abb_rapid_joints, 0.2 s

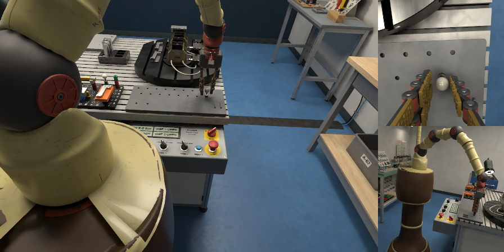R joints 39 48 21 72 0 38 -26, 565 -434 958, 0 0 -100, -23 -97 0, 30. Torso joints 415. Base. Camera -250 -154 1505, 72 -18 -67, -21 -98 4
MoveAbsJ [39.2,48.2,20.8,72.2,0.3,38.3,-26.3], vmax, fine, tool0;
g_MoveTo 30.4;
Set_torso [414.6];
Set_base [0.0,0.0,0.0];

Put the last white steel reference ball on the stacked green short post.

MoveAbsJ [39.2,48.3,20.7,72.1,0.3,38.5,-26.3], vmax, fine, tool0;
g_MoveTo 0.4;
Set_base [-0.1,-0.1,0.0];
